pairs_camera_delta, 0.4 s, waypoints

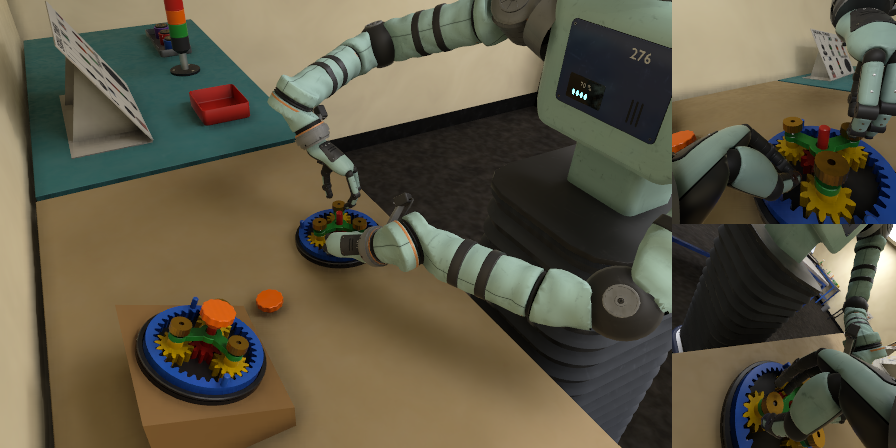R 7 -52 1001, -1 80 60, 79 37 -49, 33, tips 11 17 104, 18 61 105, 3 64 105. L 10 44 959, -2 18 98, 100 2 2, 0, tips 16 -35 103, 14 -43 103, 5 -37 53. Base. Camera 620, 0 -80 -60

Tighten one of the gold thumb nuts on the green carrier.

R: position x=+0 y=+0 z=+0 rotation rx=-0.1 ry=+0.1 rz=-0.2 grip=+2 thumb thumb_x=+2 thumb_y=-2 thumb_z=+0 index index_x=-1 index_y=+2 index_z=+0 middle middle_x=+0 middle_y=+0 middle_z=+0 | L: position x=+1 y=+8 z=+6 rotation rx=+0.0 ry=+0.5 rz=-0.7 grip=+1 thumb thumb_x=-3 thumb_y=-1 thumb_z=+0 index index_x=+0 index_y=+1 index_z=+0 middle middle_x=+1 middle_y=+0 middle_z=+2 | base forward=+0 left=+0 turn_left=+0.0
